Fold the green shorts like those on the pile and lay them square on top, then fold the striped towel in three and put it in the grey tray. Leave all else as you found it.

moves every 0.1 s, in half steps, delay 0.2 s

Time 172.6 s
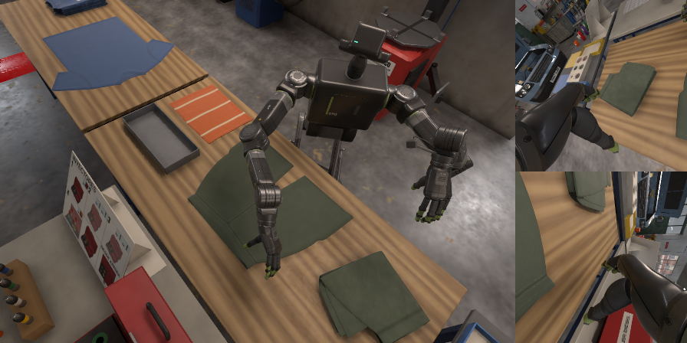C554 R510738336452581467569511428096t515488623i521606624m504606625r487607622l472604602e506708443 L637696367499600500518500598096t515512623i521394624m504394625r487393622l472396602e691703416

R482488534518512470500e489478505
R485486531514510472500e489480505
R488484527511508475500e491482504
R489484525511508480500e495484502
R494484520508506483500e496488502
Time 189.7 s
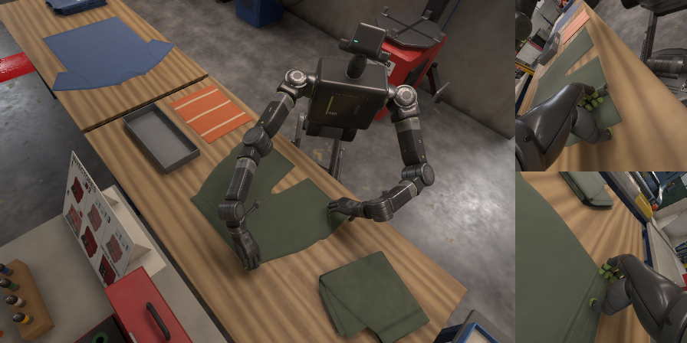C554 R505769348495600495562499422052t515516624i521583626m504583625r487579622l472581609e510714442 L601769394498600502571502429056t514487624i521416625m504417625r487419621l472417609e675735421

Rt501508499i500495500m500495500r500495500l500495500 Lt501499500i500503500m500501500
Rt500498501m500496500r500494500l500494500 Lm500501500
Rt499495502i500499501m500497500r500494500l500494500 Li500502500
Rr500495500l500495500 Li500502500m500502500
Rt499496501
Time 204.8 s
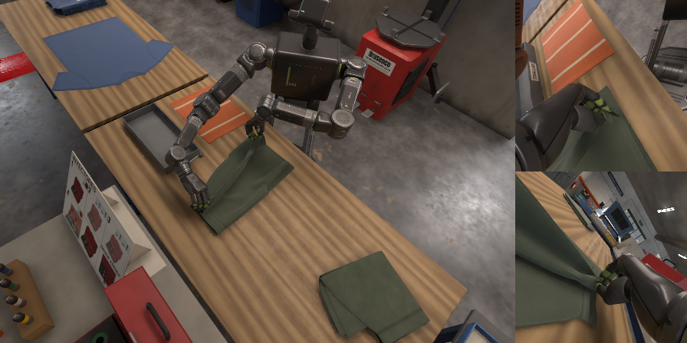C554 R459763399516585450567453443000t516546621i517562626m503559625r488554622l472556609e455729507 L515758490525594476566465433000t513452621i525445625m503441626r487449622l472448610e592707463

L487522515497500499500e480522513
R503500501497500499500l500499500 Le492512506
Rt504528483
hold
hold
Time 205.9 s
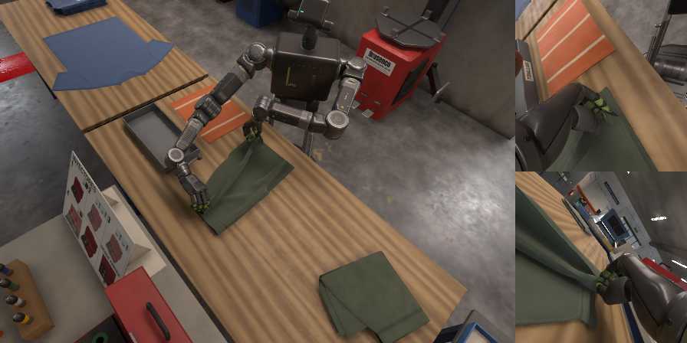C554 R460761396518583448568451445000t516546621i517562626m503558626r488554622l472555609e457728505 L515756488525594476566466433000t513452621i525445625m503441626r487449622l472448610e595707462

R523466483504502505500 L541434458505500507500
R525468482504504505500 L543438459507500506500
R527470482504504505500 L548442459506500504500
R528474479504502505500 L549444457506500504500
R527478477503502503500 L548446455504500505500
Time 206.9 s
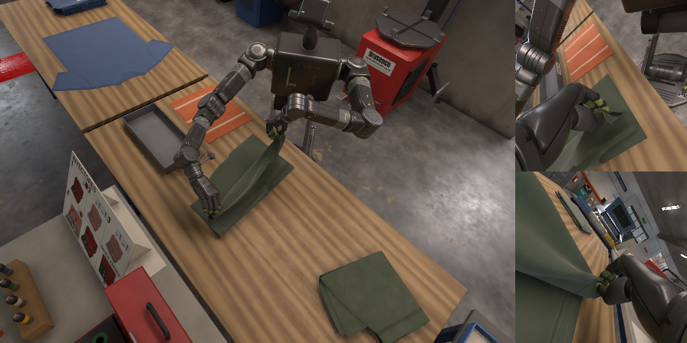C554 R472749385510588454568460438000t516546621i517562626m503558626r488553622l472555609e464719494 L538728464514598486568480430000t513452621i525445625m503441626r487449622l472448610e620698457

R531488475504502505500 L553468446505500502500
R529490476 L553468446503500503500
R526490480502502504500 L548474455503500503500
R511498495 L517496490500500500500
R494506511497500499500 L483518525497500497500
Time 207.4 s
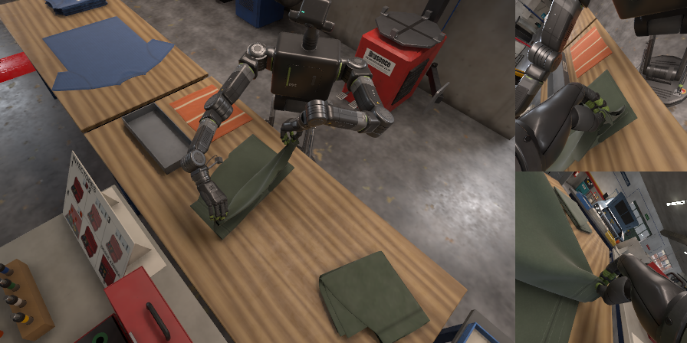C554 R478747378507589456568463437000t516546621i517562626m503558626r488553622l472555609e473712487 L550720450511599490569485429000t513452621i525445625m503441626r487449622l472448610e629696458

R479510522 L462530547495500493500
R479510527497500497500 L458532549495500493500
R483508525497498497500 L462532547496500495500
R486512524 L466532548494500496500
R487510519499498498500 L468534547494500496500e476504500
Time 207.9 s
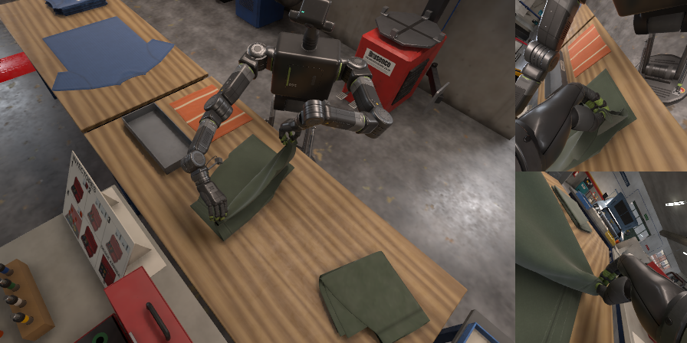C554 R476749380508589454568462437000t516546621i517562626m503558626r488553622l472555609e467717491 L545725457514598487568481430000t513452621i525445625m503441626r487449622l472448610e624698457

R485510520498500496500 L467534545494500496500
R485510520497498497500 L466534541496500495500
R485512520 L464534542496500495500
R487510519497498497500 L468536541497500497500
R489510520497498497500e487508515 L470538542495500498500
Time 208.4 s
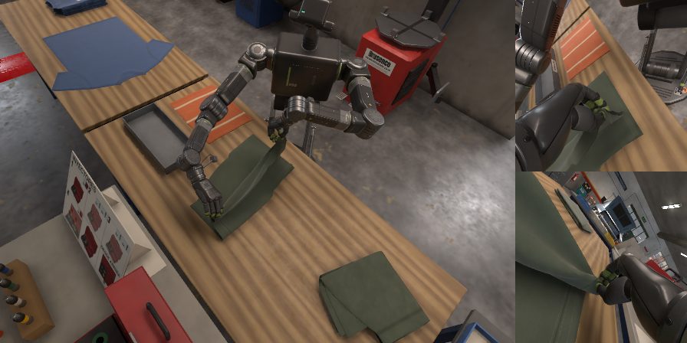C554 R471752385510587453568459440000t516546621i517562626m503558626r488553622l472555609e463721496 L535735468519597483568475431000t513452621i525445625m503441626r487449622l472448610e615700458

R488512518497498497500e489508514 L470538537494500496500
R489512516497498497500 L470536535494500496500
R489516516496498495500 L471540533496500495500
R488516516 L474542531496500495500
R489518516497498497500 L476544530496500495500
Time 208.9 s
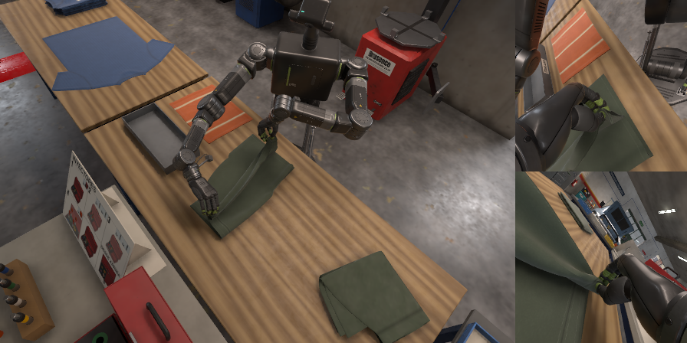C554 R468756389514586450568456442000t516546621i517562626m503558626r488553622l472555609e461725499 L527745477522595478566469432000t513452621i525445625m503441626r487449622l472448610e605703459

R491516515497498497500 L475544533494500496500
R493518514497498497500 L475542533494500496500
R490516513496498495500 L477544532496500495500
R490520513496498495500 L476544530496500495500
R492516512 L477540528
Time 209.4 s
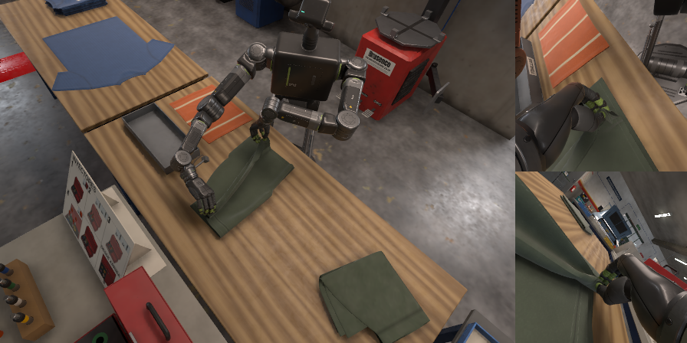C554 R465761392517584448568452445000t516546621i517562626m503558626r488553622l472555609e460728502 L520757485527593474565463434000t513452621i525445625m503441626r487449622l472448610e595708462

R495508509497500499500 L487524519497502499500
hold
hold
hold
L503498503500500500500
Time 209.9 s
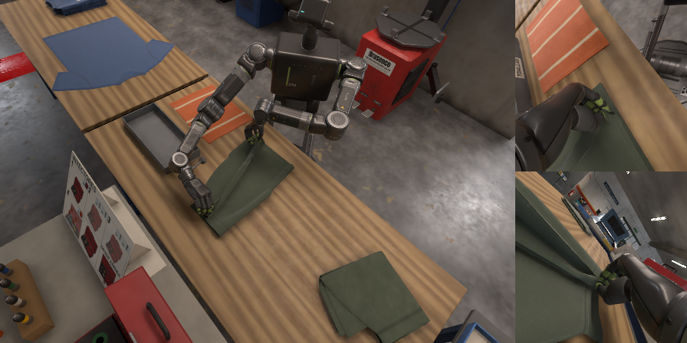C554 R463765394519582446567449447000t516546621i517562626m503558626r488553622l472555609e460730502 L516764489529591472564460434000t513452621i525445625m503441626r487449622l472448610e591710464

Rt504528484 Lt507472483
R501494502503500503500t502519490i503480493m502492496r500501500l500502500 L502496504503500503500t506481489i495515493m502511494r500499500l500498500
R501492502509502505500t500502499i503489497m501497498r500505500l500505500 L502494504505500507500t504498498i496507497m501506497r500496500l500495500
R499492503511504506500t499484503i503502499m501507499r500508499l500512500 L503494503508500508500t503516503i496494500m501496499r500489500l499489500
R502492504510504507500t497487503i501497499m500501499r500506500l500506500 L503496503508500508500t503512503i498498500m501501499r500494500l500495500e514502496
R502492504510504507500t497482503i501505500m500507500r500509500l500507500 L503496503507500506500t503517503i498492500m501494499r500491500l500494500
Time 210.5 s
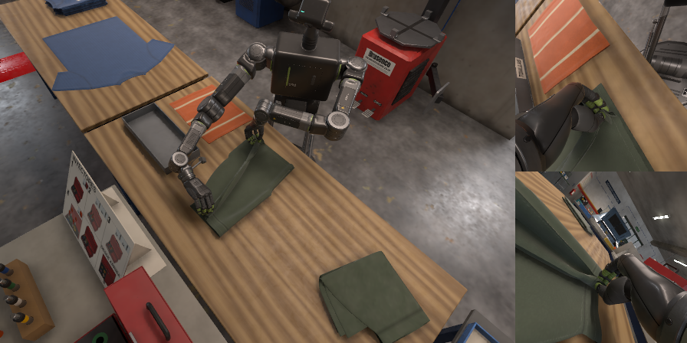C554 R463765394517585450568453444001t518544622i520562626m504559626r488556622l472558609e460728502 L516764489526593474565463433000t512454621i523444625m503442626r487446622l472445610e592711464

R502492504510502507500t499492501i500502500m500502500r500504501l500502500 L501494502505500507500t501508501i499497500m500498500r500497500
R500494504510502507500t500492500i500508500m500507500r500508500l500508500 L501494502506500508500t500508500i500492500m500493500r500493500l501493500
R498494505511504506500t500491500i500511500m500510500r500511500l501511500 L499496503508498508500t500509500i500489500m500490500r500490500l500488500
R491494515515506509500t500486500i500516500m500515500r500511500l500513500 L492496512511498510500t500514500i500485500m500485500r500486500l500485500
R485494524517506510500t500489500r500512500l500511500 L485496524512496512500t500513500i500486500m500486500r500489500l500487500
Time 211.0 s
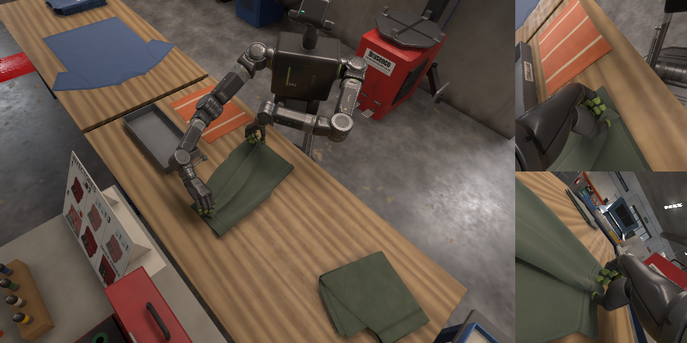C554 R462764395511590457569462438026t515526624i521566625m504567625r488567622l472569610e458725502 L516763490520596480567471431022t515472624i521436625m504436625r487435622l472435610e596713463

R480496529517508510500l500507499 L481498530513496514500r500491500l500490499
R480496529517508510500 L478498529513496514500
R480498529517508510500 L480500529513494514500
R480496529517508510500l500501500 L480500529513494514500
R480496529519508509500 L480500529514496516500r500499500e501512502
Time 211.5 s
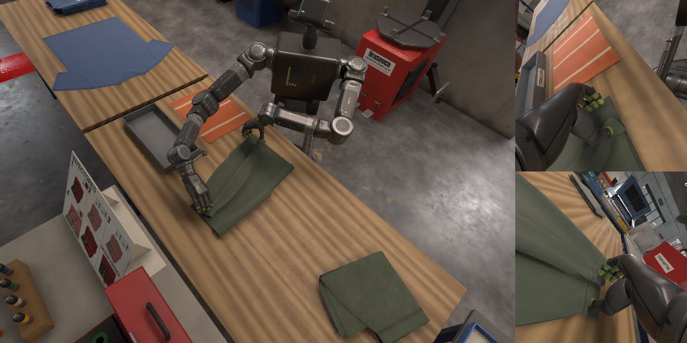C554 R457764401501596471567478429052t515514624i521581625m504580625r488581622l472582609e453722506 L510763496510599491571486431051t515486624i521420625m504420625r487420622l472418609e596719464

R482492528519510509500e484478507 L481494526511494515500e503496497
R488476527514516507500e476476519 L495476509507486510500e511482491
R500454524508522503500 L509454491502478504500
R506440524504526500500 L517442484501474502500
R511438524505528498500 L519440483500474500500
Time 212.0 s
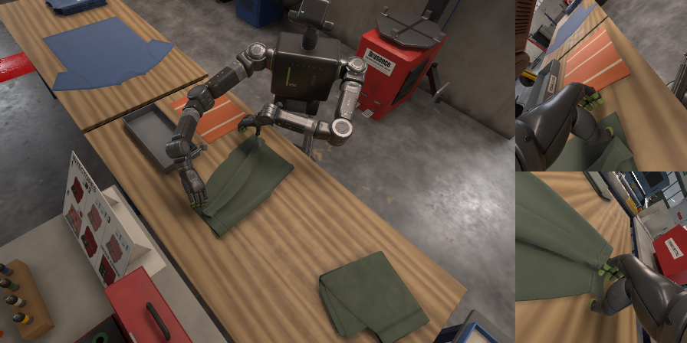C554 R452761408492599485560493420052t515513624i521581625m504580625r488581622l472583609e447717510 L506761501500600501578500437052t515487624i521420625m504420625r487419622l472417609e599717463

R509438525505528498500 L518440481500474500500
R508440523506528499500 L516442482500474500500
R505438522506528499500 L517442484500474500500
R505440522506528499500 L520442485500474500500
R506442524506528499500 L520440485500476500500
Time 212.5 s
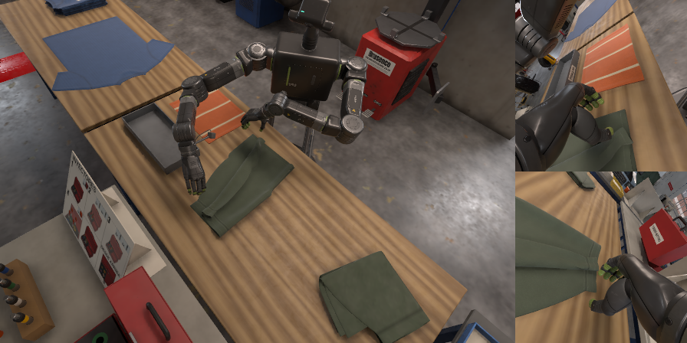C554 R453746414490599493538497407052t515513624i521581625m504580625r488581622l472583609e442711516 L510746496500600501590501457052t515487624i521420625m504420625r487419622l472417609e605709460

R508446523504526500500 L515444485500476500500
R506464515503516501500 L509464491500484500500e507468497
Le502484499
R503498501502500499500 L503496501
R503498501
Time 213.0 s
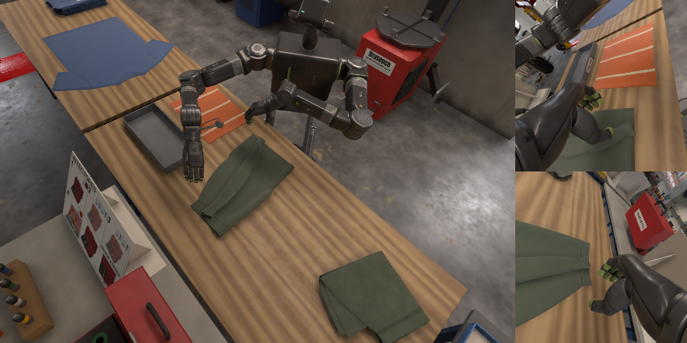C554 R454735419489599498519500402052t515513624i521581625m504580625r488581622l472583609e440706518 L513734493499600501597501475052t515487624i521420625m504420625r487419622l472417609e609701458

hold
hold
hold
R515514495503490501500 L503518483498504496500
R530532489508480503500 L505536463496508491500
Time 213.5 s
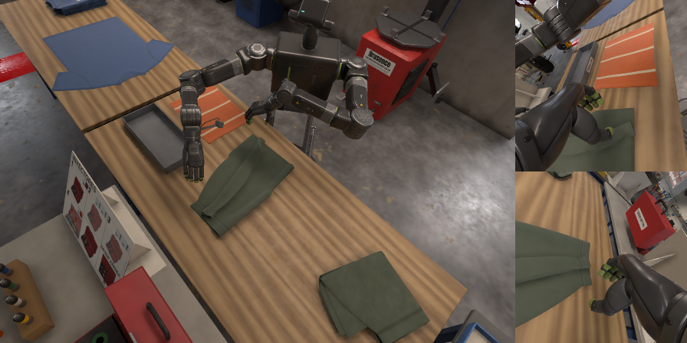C554 R454735419490599499519501402052t515513624i521581625m504580625r488581622l472583609e440706517 L513734492500600501597501475052t515487624i521420625m504420625r487419622l472417609e609701458

R537546484512474503500 L507548451497508488500
R536546482512474503500 L507546451497508488500
R535546480511476504500 L508548453495508489500
R538546481511476504500 L508548455495510489500
R536546482511476504500e534506459 L508546455496510491500
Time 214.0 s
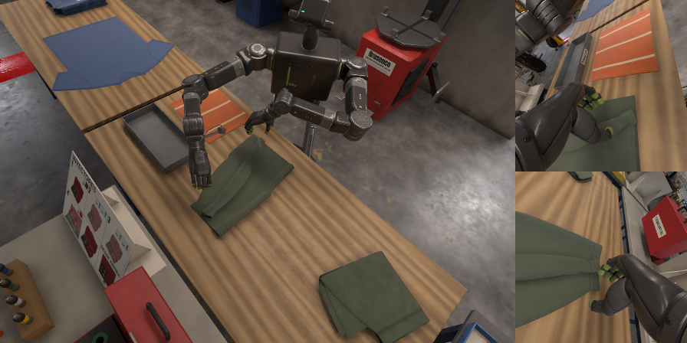C554 R461745415487599505537509407052t515513624i521581625m504580625r488581622l472583609e446710509 L514744482508600498595492469052t515487624i521420625m504420625r487419622l472417609e609705459

R537544484511474504500 L508544455496508491500
R536542482510476502500 L508542455496508491500
R535544485512476501500 L506540454495508489500
R534544483511476504500 L508544453495510489500
R532542484511476504500 L509546457496508491500
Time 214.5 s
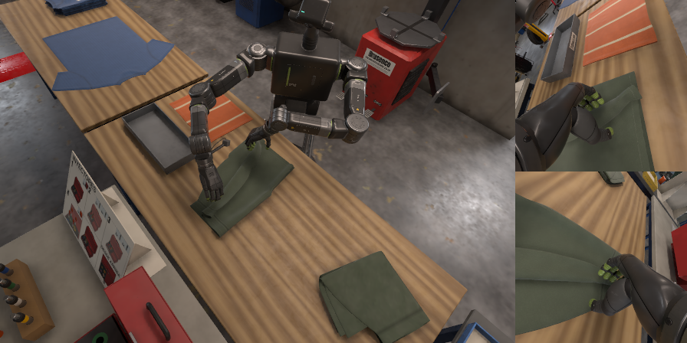C554 R470757410483598511555519419052t515513624i521581625m504580625r488581622l472583609e456712499 L516756470517598494591482461052t515487624i521420625m504420625r487419622l472417609e606709460

R522528490505484502500 L507532475498504495500
R510514498 L503516492
R502506504 L503506501
R501506506 L503506501
L503504501
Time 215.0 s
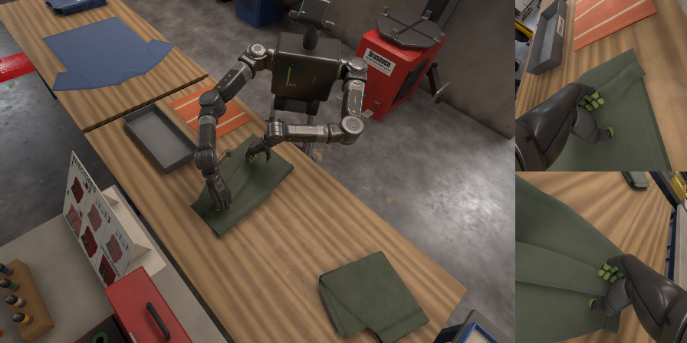C554 R475765408480597515566524429052t515513624i521581625m504580625r488581622l472583609e464713493 L517765462522597491588476458052t515487624i521420625m504420625r487419622l472417609e604712461

hold
Ri500499500
hold
R501498502 L501500502
R492498508 L493500505
R486498513 L487502510e484494503
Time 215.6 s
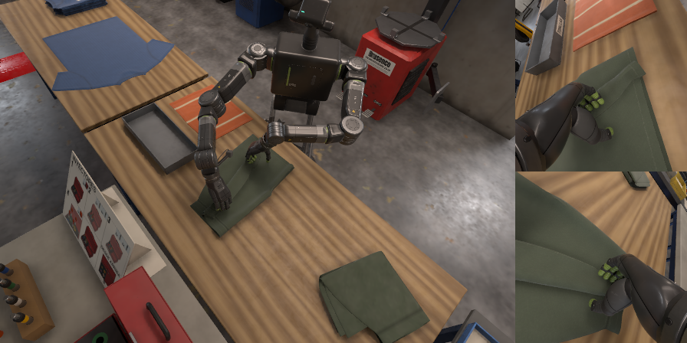C554 R474766408480597514566524429052t515513624i521580625m504580625r488581622l472583609e463714493 L517765462522597491588476458052t515487624i521420625m504420625r487419622l472417609e604713461

R479498516 L481502513m499498500
R480498515 L478500514m499497501
R480498515 L479502516i501497501
R482498514 L480502515m500497501
R482498514m500500501 L480502515i501496501
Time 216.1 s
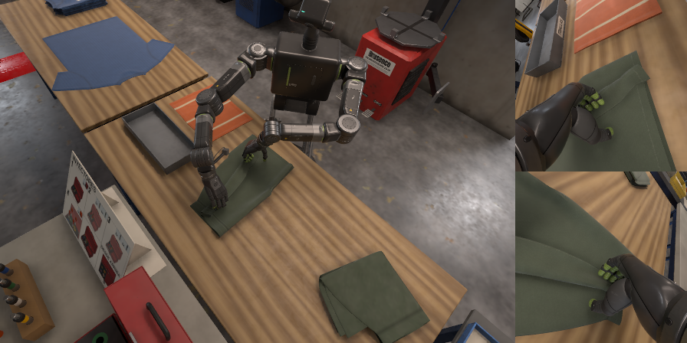C554 R470766411480597514566524429052t515513624i521580625m504580625r488581622l472583609e460714496 L512766464522597491588476458050t515487624i521422625m504421625r487419622l472417609e600712462

R482498514 L480502515i501495500
Ri500499501 L488502512m500496501
L496502506i501494500
R501498502 Lm500496501
Li500494500
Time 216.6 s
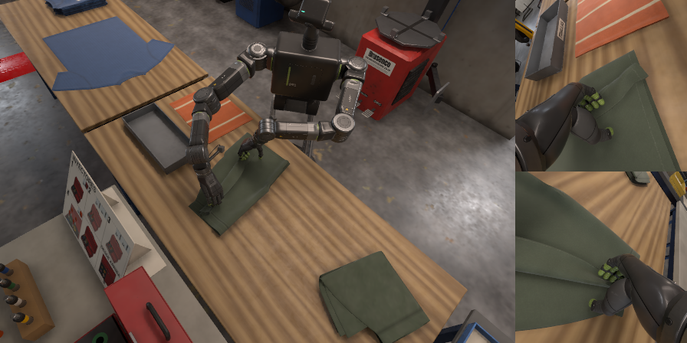C554 R466766413480597514566524429052t515513624i521580626m504581626r488581622l472583609e457715499 L509766467522597491588476458051t515487624i521422625m504421625r487419622l472417609e596712463

Li500494500m500496501
R501498502i500500499m500500499 L500500504i500494500
R499498503 L500498504m500496501
R492498508 L492498508m500496501
R484496514 L483498512
R477496517 L479498516
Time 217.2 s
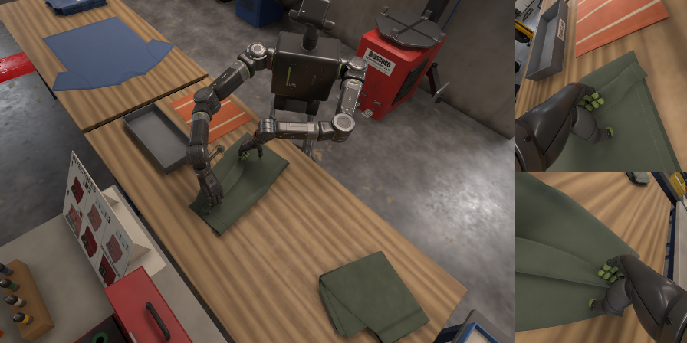C554 R466766413480597514566524429052t515513624i521580625m504580625r488581622l472583609e457715499 L508765467522597491588476458053t515487624i521419625m504419626r487419622l472417609e595712463

R477498517 L479500516
R477498517 L481500517
R480498515m500500501 L482500514i500498501
R488498512 L488500512i500499501m499497500
R496498506
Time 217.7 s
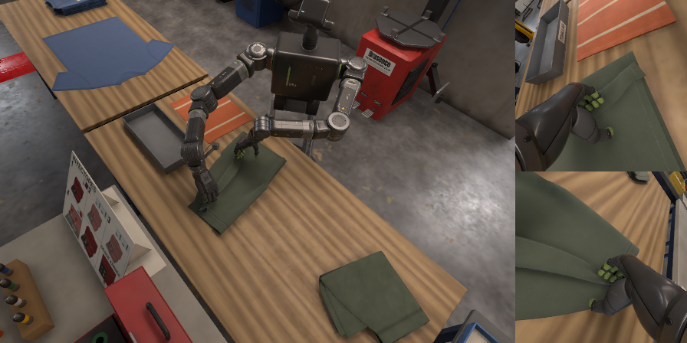C554 R460766417480597514566524429052t515513624i521580625m504580625r488581622l472583609e453715503 L503765470522597491588476458054t515487624i521417625m504419626r487419622l472417609e590712465

Li501499500m499498500
Li501499500m500498500
R501498502m500500499
R494498507
R486498513 Li501499499
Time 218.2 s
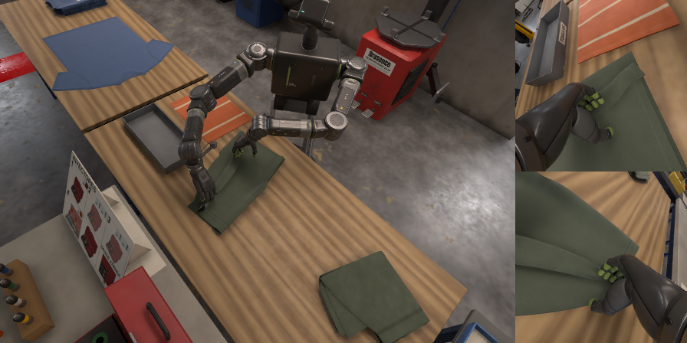C554 R459766418480597514566524429052t515513624i521580625m504581626r488581622l472583609e453715503 L502765470522597491588476458053t515487624i521419626m504419625r487419622l472417609e589712465

R480498515 Lm500499500
R479498516
R480498515e489492509
R484496514 Li500500501
R482494514
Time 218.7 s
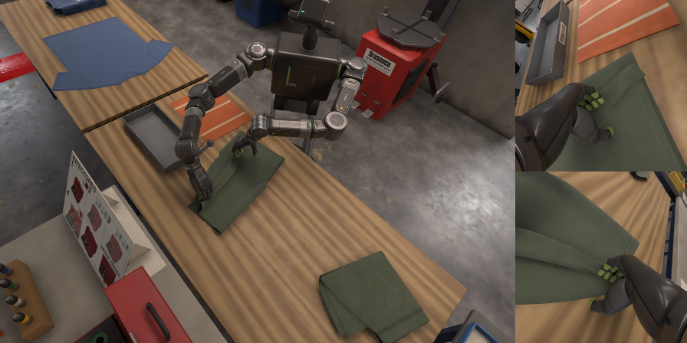C554 R454766421480597514566524429052t515513624i521580625m504581625r488581622l472583609e450715506 L502765470522597491588476458053t515487624i521419625m504419625r487419622l472417609e589712465

R483498516
R483500516
R481498517
R480498515
R480494515t500503500i500497500m500498500r500497500l500496500
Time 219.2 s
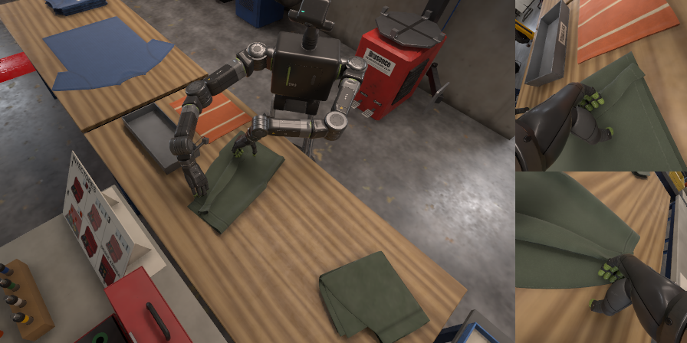C554 R449767425480597514566524429052t515513624i521580625m504581625r488581622l472583609e447714510 L502765471522597491588476458052t515487624i521420626m504419625r487419622l472417609e589712465

R489482516t500504500i500496500m500496500r500496500 Li500500499
R501464517t500505500i500495500r500495500l500494500 Lm501499501
R509456516t500505500i500495500m500496500r500495500l500494500
R509454516t500506500i500495500m500494500r500495500l500494500
R511456515t500504500i500496500m500491501r500495500l500494500
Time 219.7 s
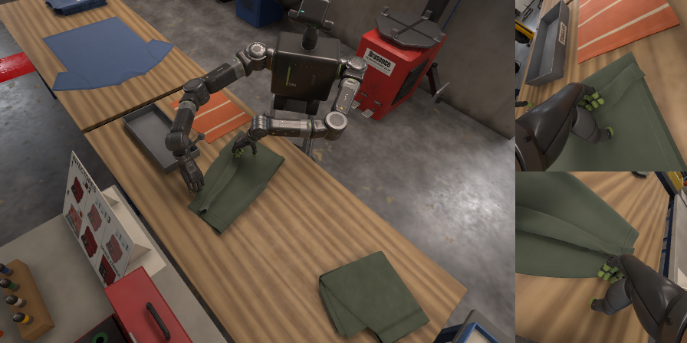C554 R446762428480597514566524429045t515517624i521576625m504577625r488577622l472578609e444713513 L502765471522597491588476458052t515487624i521420625m504420625r487419622l472417609e589712465

R508460514t500504500i500496500m500496500r500495500l500495500
R507474510t500504500i500496500m500495500r500495500
R504488505t500504500i500496500 Li500500501m500499500
Rt500505499i500498500m500498500
Rt501515496i500493498m500495499
